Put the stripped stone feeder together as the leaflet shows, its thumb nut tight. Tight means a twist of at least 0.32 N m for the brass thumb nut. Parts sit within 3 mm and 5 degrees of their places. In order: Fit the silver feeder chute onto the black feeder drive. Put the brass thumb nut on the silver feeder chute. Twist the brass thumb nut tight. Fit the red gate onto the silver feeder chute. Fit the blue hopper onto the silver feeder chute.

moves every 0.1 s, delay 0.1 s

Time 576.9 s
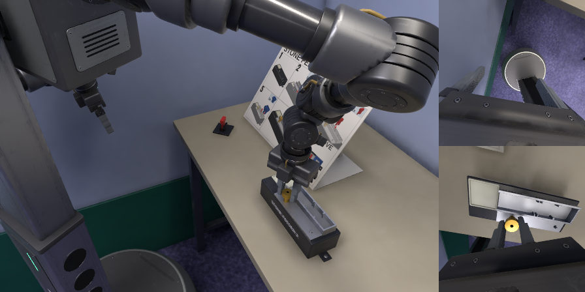C540 R543664400500600500559500419027e558553356 L412656473517598509547500411110e344612426

R500501500500541500509
R500501500500518500500
hold
R500500500500496500500
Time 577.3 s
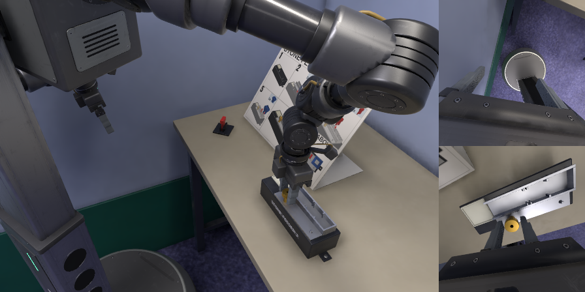C540 R543664400500600500525500403036e558553356 L412656473517598509547500411110e345612426

R500499500500475500500
R500499500500453500500
R500499500500439500500
R500500500500436500500e502497505
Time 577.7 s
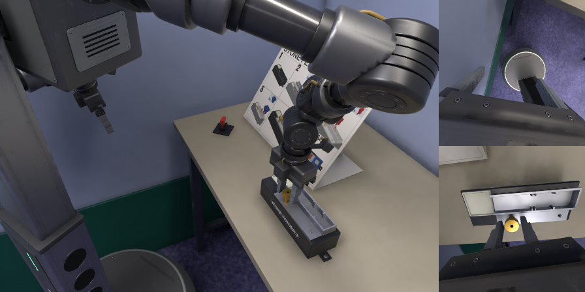C540 R543664400499600500570500428036e558553356 L412656473517598509547500411110e345612426

R500500501500435500500
R500500501500434500500
R499500500500434500500
R500500499500435500500e502497503
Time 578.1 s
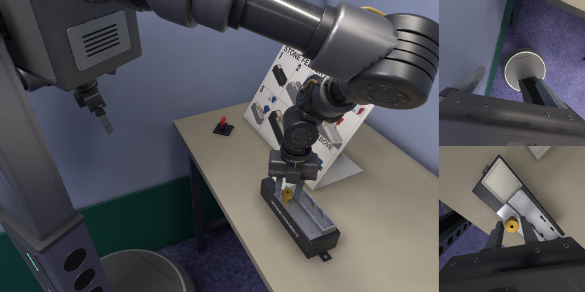C540 R543664400499600500600501497036e559552357 L412656473517598509547500412110e344612426

R500500500500435500500
R500500500500435500500
R499500500500436500500
R500500500501435500500e502496503
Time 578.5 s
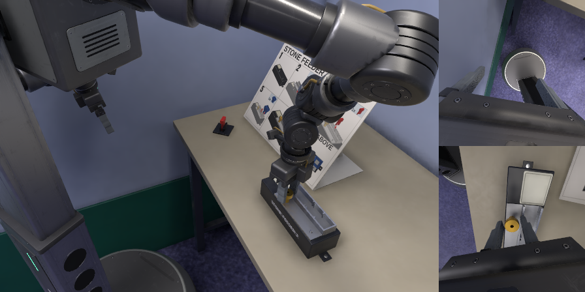C540 R543664400500600499558501581036e559551358 L412656473517598509547500411110e344612426

R500500501501435500500
R500499500500435500500
R500499500500435500500
R500500500500435500500
